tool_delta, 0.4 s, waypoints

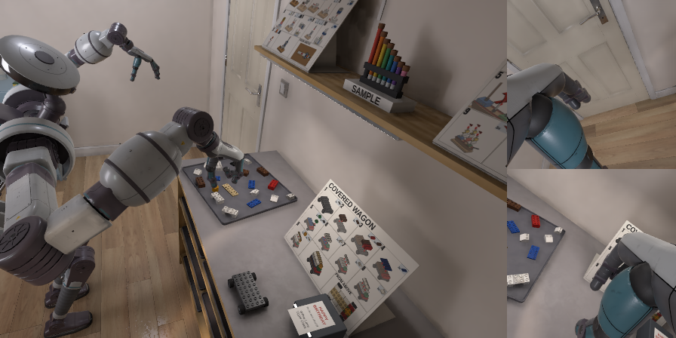R -29 556 799, -1 100 2, 88 0 47, 30, tips 21 23 153, 22 93 155, 8 54 93. L -548 537 1705, 0 100 0, -78 0 -62, 119, tips 21 14 152, 30 -130 154, 6 -130 154. Camera 866, 6 53 84, 99 -11 0

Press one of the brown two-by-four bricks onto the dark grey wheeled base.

R479536581500517498501t500500500i500499499m500500500 L500500500
